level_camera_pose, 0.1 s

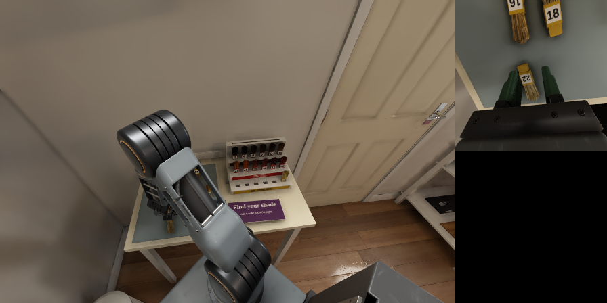R -230 720 384, -9 94 33, 99 6 11, 36. Base. Head -48 44. Camera 783, 0 70 72, 100 0 0
R442680346491594533599506511036 B500500500 E500500

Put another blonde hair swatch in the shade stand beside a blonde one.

R439684341492593536598500521036
